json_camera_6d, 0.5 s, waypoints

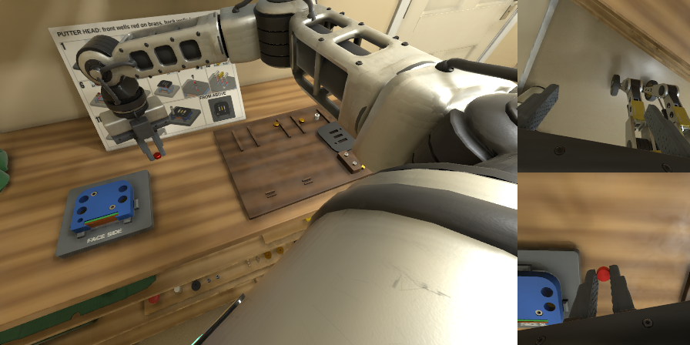R -245 -47 502, 0 63 78, 81 -45 36, 16. L -434 223 90, 0 63 78, 77 -50 40, 110. Base. Head -44 51. Camera 434, 0 -63 -78
{"right": {"position": [-0.245, -0.047, 0.502], "rotation": [-0.581, -0.632, 0.513, 0.814, -0.453, 0.364], "gripper": 0.016}, "left": {"position": [-0.434, 0.223, 0.090], "rotation": [-0.639, -0.597, 0.485, 0.769, -0.495, 0.404], "gripper": 0.110}, "base": [0.000, 0.000, 0.000], "head": [-0.762, 0.890]}

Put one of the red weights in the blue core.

{"right": {"position": [-0.346, 0.011, 0.455], "rotation": [-0.551, -0.649, 0.525, 0.835, -0.427, 0.348], "gripper": 0.000}, "left": {"position": [-0.434, 0.223, 0.090], "rotation": [-0.639, -0.597, 0.485, 0.769, -0.496, 0.403], "gripper": 0.110}, "base": [0.000, 0.000, 0.000], "head": [-0.759, 0.889]}
